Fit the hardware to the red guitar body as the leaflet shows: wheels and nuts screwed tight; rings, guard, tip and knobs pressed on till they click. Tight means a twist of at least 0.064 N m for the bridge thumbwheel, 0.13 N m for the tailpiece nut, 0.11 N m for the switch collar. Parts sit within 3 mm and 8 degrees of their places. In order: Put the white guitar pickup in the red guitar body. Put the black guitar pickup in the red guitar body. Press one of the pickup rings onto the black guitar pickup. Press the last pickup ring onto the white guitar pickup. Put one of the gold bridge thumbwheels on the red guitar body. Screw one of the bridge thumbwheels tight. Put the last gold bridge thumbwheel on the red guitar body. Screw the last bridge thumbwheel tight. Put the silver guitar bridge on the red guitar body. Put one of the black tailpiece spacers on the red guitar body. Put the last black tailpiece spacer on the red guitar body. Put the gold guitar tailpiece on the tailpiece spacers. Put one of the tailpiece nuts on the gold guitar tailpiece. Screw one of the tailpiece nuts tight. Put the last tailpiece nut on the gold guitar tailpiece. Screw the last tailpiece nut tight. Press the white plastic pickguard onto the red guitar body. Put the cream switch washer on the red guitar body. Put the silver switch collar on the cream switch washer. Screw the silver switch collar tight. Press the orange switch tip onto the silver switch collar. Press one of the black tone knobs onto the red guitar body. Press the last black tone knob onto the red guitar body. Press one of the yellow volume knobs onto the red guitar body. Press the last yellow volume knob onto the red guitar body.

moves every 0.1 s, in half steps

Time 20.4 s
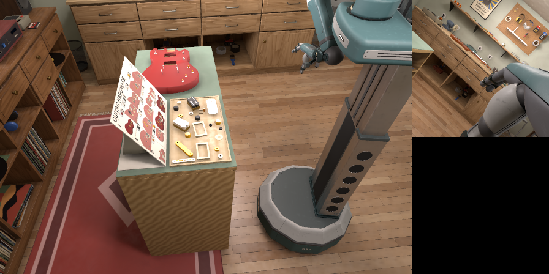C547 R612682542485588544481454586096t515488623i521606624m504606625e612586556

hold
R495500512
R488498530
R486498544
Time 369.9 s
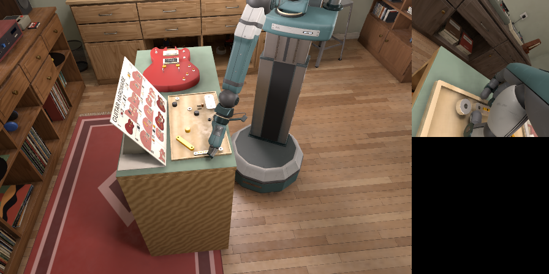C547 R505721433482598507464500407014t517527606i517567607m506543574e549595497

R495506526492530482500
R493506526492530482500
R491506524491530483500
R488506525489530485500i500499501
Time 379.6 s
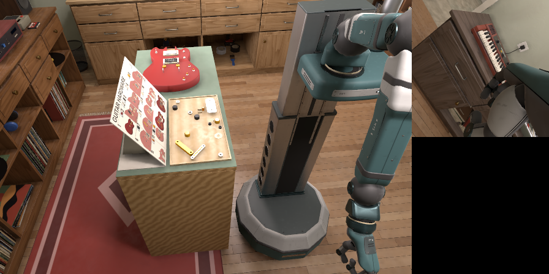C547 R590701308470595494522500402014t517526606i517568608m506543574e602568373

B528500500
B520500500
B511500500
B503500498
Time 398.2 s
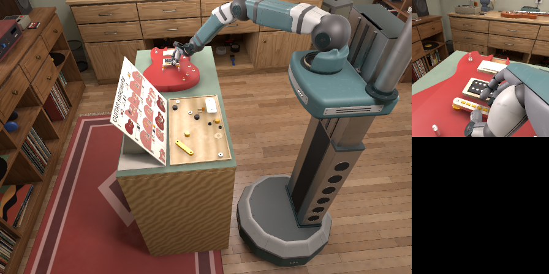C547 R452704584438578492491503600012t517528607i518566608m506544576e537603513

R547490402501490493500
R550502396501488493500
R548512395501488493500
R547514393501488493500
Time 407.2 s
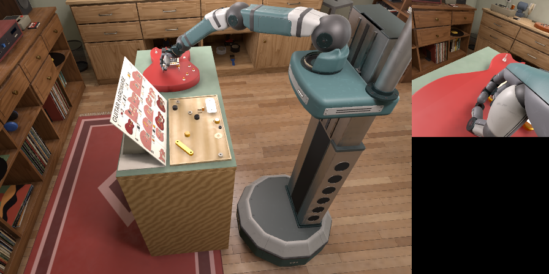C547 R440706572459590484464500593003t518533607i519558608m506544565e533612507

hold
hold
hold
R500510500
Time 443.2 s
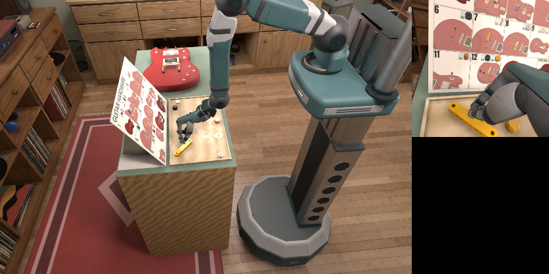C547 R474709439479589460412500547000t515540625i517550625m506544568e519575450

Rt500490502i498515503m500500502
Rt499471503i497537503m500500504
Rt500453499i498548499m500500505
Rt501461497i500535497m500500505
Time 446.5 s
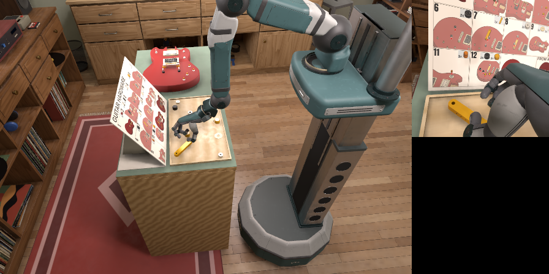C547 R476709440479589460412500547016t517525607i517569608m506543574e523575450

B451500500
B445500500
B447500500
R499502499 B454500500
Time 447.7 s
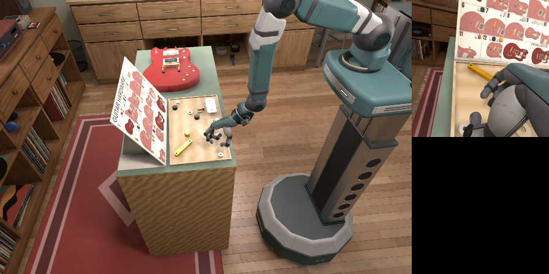C547 R508709429482589458408500539017t517525607i517569608m506543574e553576443

B500500559
B500500565
B500500571
R501500499 B500500577
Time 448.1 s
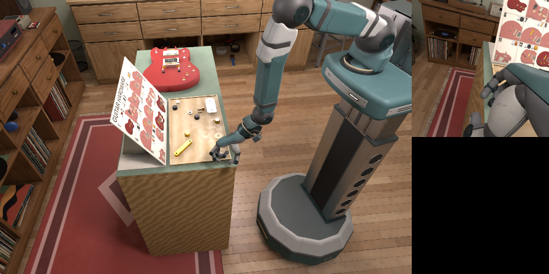C547 R516709404490589455402500522017t517525607i517569608m506543574e557575426

R501500499500498500500 B500500581
B500500584
B500500585
R500500500500500500500 B500500586
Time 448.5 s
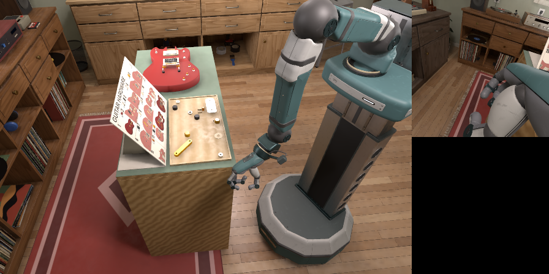C547 R532709374501589455400500498017t517525607i517569608m506543574e567575406

B500500586
R500500500 B500500584
B500500581
B500500576
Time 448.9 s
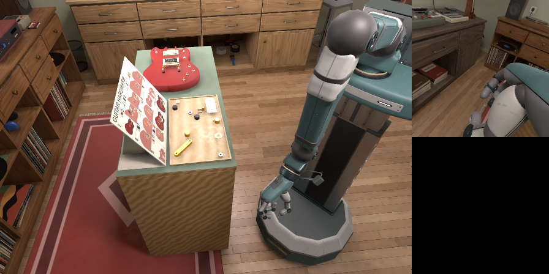C547 R555709349512589456403500474017t517525607i517569608m506543574e581575388

B500500571
B500500565
B500500557
R499500501 B500500549
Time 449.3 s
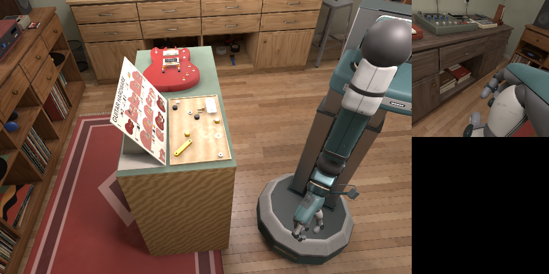C547 R577709334520589459410500456017t517525607i517569608m506543574e595575377

B500500541
B500500532
B500500522
B500500512
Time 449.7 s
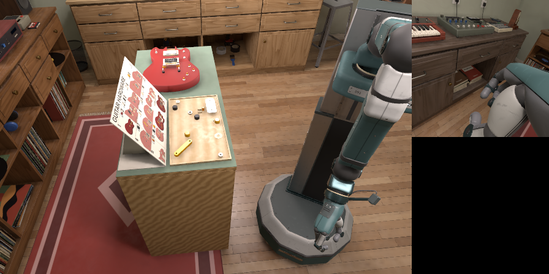C547 R589709328524589461415500448017t517525607i517569608m506543574e603575372

R497500500 B501500501
B503500491
B506500480
B509500469
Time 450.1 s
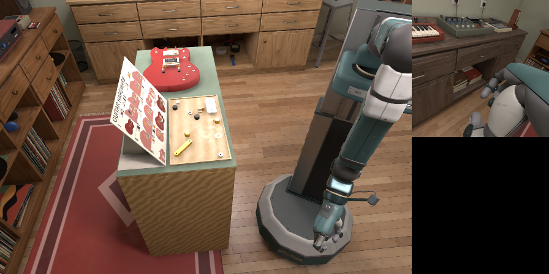C547 R586709328523589461414500449017t517525607i517569608m506543574e601576372

R497500500 B511499459
B514499450
B517499442
B519499436
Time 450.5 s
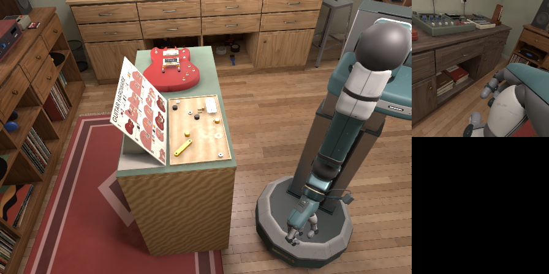C547 R569708332518589459409500459017t517525607i517569608m506543574e587575374

R499500501500502500500 B521498428
R499500501 B523498423
B524498420
R499502499500500500500 B525498418
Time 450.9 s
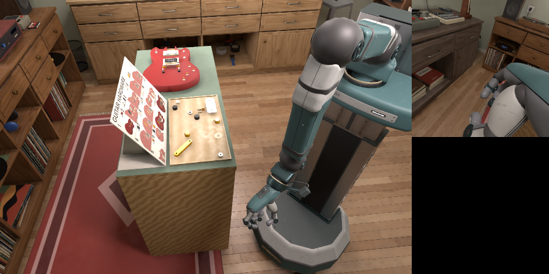C547 R536709345508589455401500483017t517525607i517569608m506543574e565575382

R500500500 B525498416
B525498416
B524498417
B523498420
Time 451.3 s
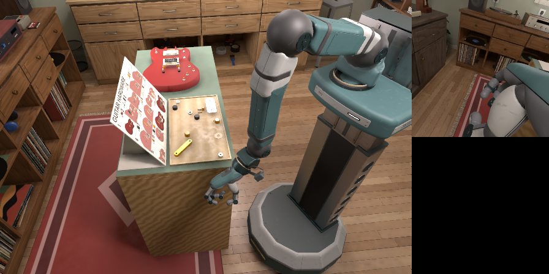C547 R507709367497589455400500507017t517525607i517569608m506543574e544575395

B522498424
B521498429
B519498436
B517499444
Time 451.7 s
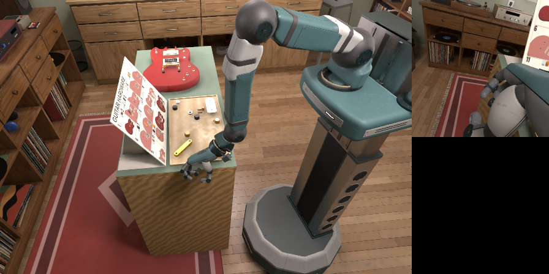C547 R486709390487589456404500528017t517525607i517569608m506543574e529575410

B514499453
B512499461
R501500499 B509499470
B506499481
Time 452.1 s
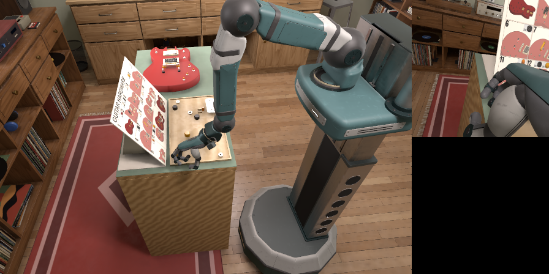C547 R477709405482589458408500539017t517525607i517569608m506543574e521576420

B502499491
R503498500
hold
hold
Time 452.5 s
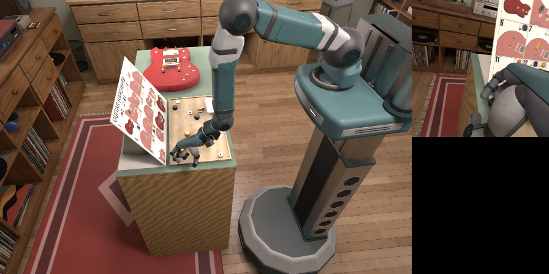C547 R476709407482589458408500540017t517525607i517569608m506543574e521576421

hold
hold
hold
B502500496
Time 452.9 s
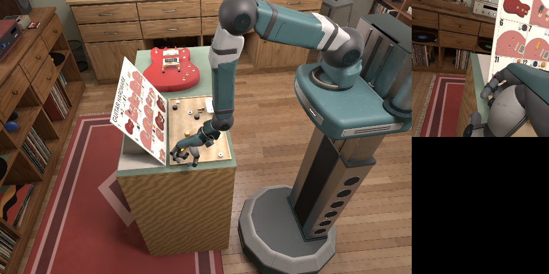C547 R476709407482589458408500540017t517525607i517569608m506543574e521576421

B507500485
B512500474
B513500473
B508500486
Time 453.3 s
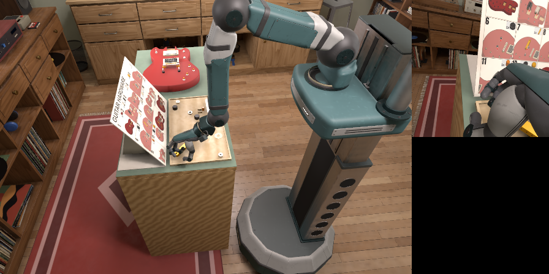C547 R471709415479589460411500546017t517525607i517569608m506543574e516576427

hold
hold
hold
hold
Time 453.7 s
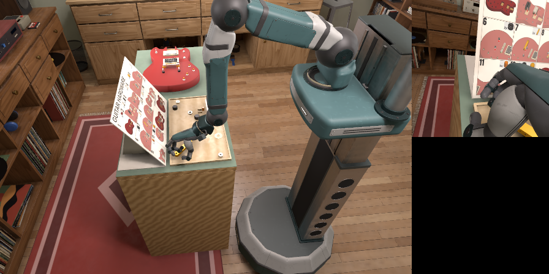C547 R470708415479589460411500546017t517525607i517569608m506543574e516576427

hold
hold
R504504517500504500500 B500500500
R503510538500508500500
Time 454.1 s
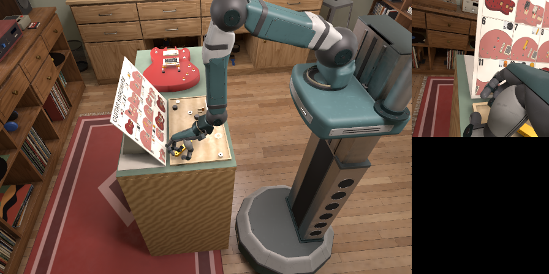C547 R470709417479589460412500547017t517525607i517569608m506543574e515576428

R505514559500512500500
R509516573501516499500
R509518576501516499500
R508518570501516499500
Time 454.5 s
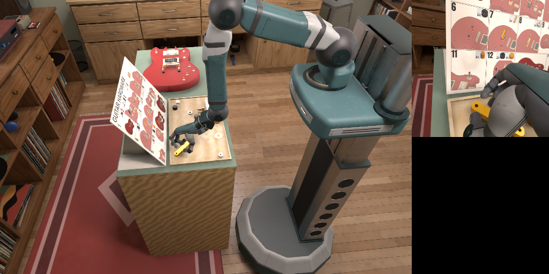C547 R472712430475589463417500555017t517525607i517569608m506543574e514579436

R505512554500512500500
R504508537501508501500
R502504518
R500502508
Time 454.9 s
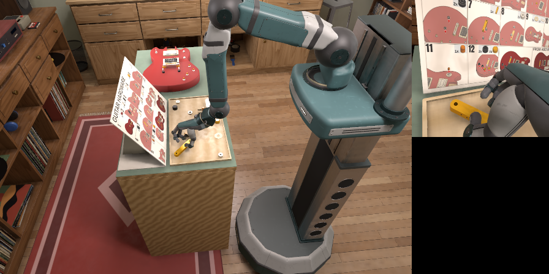C547 R472714438473589464420500560017t517525607i517569608m506543574e514581441

hold
hold
R503518506499502499500
R505534507497504500500
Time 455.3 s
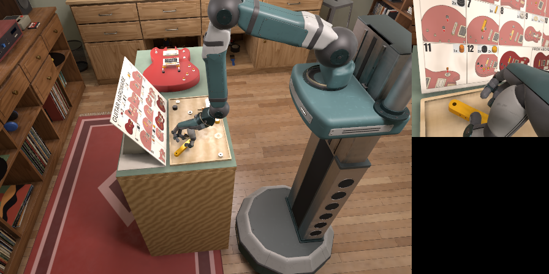C547 R472715439473589465421500561017t517525607i517569608m506543574e514582442

R503538506
R500530503
R501516501
hold
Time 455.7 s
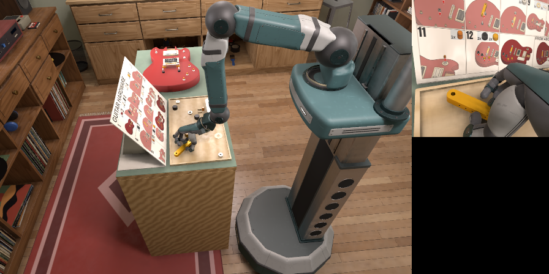C547 R473721439472589464422500562017t517525607i517569608m506543574e512588443

hold
Rt500505500i500495500
hold
Ri501495500
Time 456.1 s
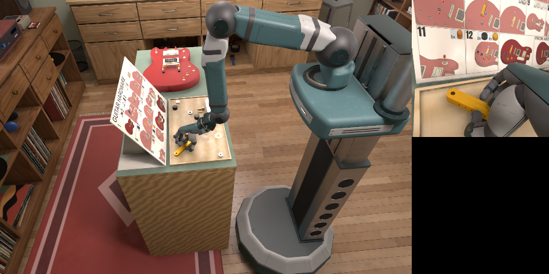C547 R473721439472589464422500562011t517528607i517565608m506543574e512588443

Rt500498500i501495500
Ri501495500
Ri500495500
Ri500495500
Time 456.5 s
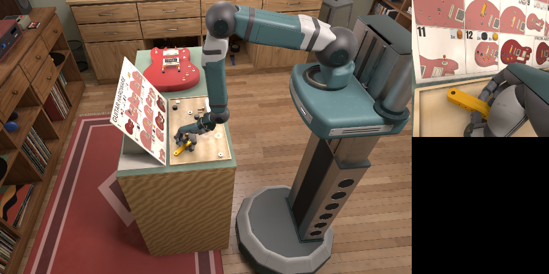C547 R473721439472589464422500562011t517526607i518560608m506543574e512588443

Rt500502499i500499499
Rt500503498i500499498m500500497
hold
Rt501503499i501497499m500500497
